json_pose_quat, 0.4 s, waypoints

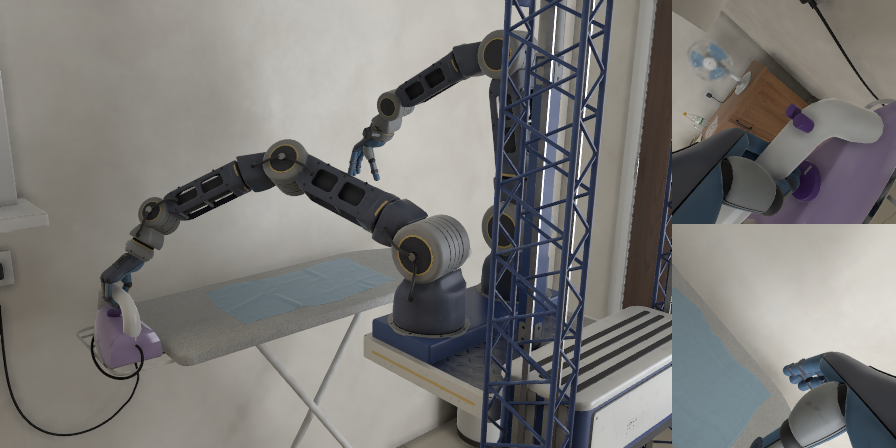R 652 -81 1195, 0 0 -100, 100 0 0, 81, tips 13 -10 103, 18 89 104, 3 90 105, -11 90 102. L 749 559 963, 0 0 -100, 0 -100 0, 0, tips 13 -40 100, 18 -44 103, 4 -39 101, -10 -42 97. Camera -619 1012 1498, 76 -60 -25, -62 -79 0
{"right": {"position": [0.652, -0.081, 1.195], "rotation": [0.001, -0.707, -0.707, 0.001], "gripper": 0.081, "thumb": [0.013, -0.010, 0.103], "index": [0.018, 0.089, 0.104], "middle": [0.003, 0.090, 0.105], "ring": [-0.011, 0.090, 0.102]}, "left": {"position": [0.749, 0.559, 0.963], "rotation": [0.001, -1.000, 0.001, -0.002], "gripper": 0.000, "thumb": [0.013, -0.040, 0.100], "index": [0.018, -0.044, 0.103], "middle": [0.004, -0.039, 0.101], "ring": [-0.010, -0.042, 0.097]}}

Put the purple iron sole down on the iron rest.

{"right": {"position": [0.652, -0.081, 1.196], "rotation": [0.000, -0.707, -0.707, 0.000]}, "left": {"position": [0.748, 0.559, 0.962], "rotation": [0.002, -1.000, 0.002, -0.001], "thumb": [0.014, -0.049, 0.096], "index": [0.017, -0.035, 0.099], "middle": [0.004, -0.038, 0.101], "ring": [-0.009, -0.041, 0.097]}}
